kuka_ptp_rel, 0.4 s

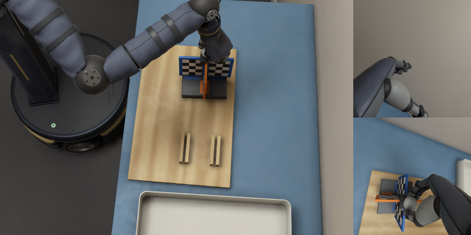R joints 38 46 -34 91 46 -96 62, 534 -338 196, -33 27 -91, 70 -58 -42, 24, tips 14 28 124, 24 67 125, 5 68 125, -10 43 56, -22 42 51. L joints 1 15 -13 116 32 -19 80, 553 89 355, 46 -88 11, -89 -46 2, 96, tips 15 12 123, 21 -106 124, 4 -106 125, -13 -107 122, -28 -104 102. Torso joints 841. Camera 369 -984 1375, 4 36 -93, 99 -15 -2

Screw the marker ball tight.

R: PTP_REL {A1 -1.99, A2 -3.98, A3 4.48, A4 0.46, A5 -4.94, A6 -11.68, A7 39.51}
R: GRIP(9.6)
L: PTP_REL {A1 -0.03, A2 -0.03, A3 0.02, A4 0.08, A5 -0.04, A6 -0.06, A7 0.00}
